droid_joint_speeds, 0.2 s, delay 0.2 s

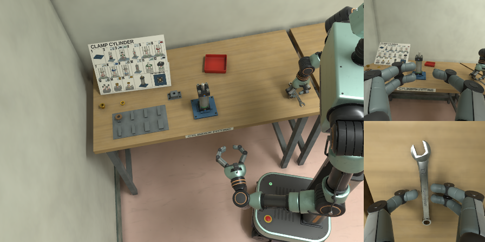R joints -52 38 103 31 -49 -14, 108 -409 852, 0 0 -100, 91 42 0, 22, tips 0 -20 130, 12 19 130, -12 19 131. L joints -10 11 83 114 -73 -20, 421 94 1081, 37 -92 11, -93 -37 0, 29, tips 0 24 129, 12 -23 131, -12 -23 131. Torso joints 943. Base. Camera 371 761 2317, 19 -52 -84, -97 -21 -9

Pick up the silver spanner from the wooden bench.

[0.02, -0.02, -0.01, -0.01, -0.01, -0.02, 0.83, 0.000, 0.000, 0.000, 0.000, 0.000, 0.000, 0.000, 0.000, 0.000, 0.00, 0.00, 0.00, 0.00, 0.00, 0.00, 0.77, 0.000, 0.000, 0.000, 0.000, 0.000, 0.000, 0.000, 0.000, 0.000, 0.000, 0.000, 0.000, 0.00]
